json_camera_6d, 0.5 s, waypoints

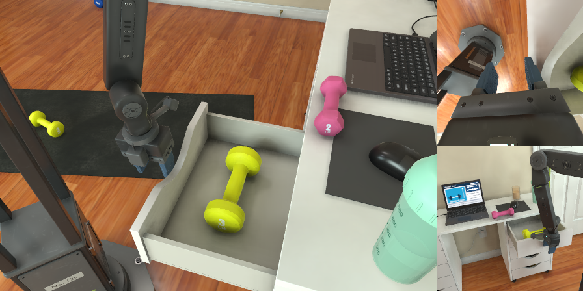R -137 43 725, 12 66 74, 95 15 -28, 52. Camera 596, -2 -70 -72
{"arm": {"position": [-0.137, 0.043, 0.725], "rotation": [0.295, -0.737, 0.609, 0.948, 0.147, -0.281], "gripper": 0.052}}

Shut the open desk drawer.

{"arm": {"position": [-0.068, 0.057, 0.709], "rotation": [0.298, -0.748, 0.593, 0.938, 0.113, -0.329], "gripper": 0.094}}
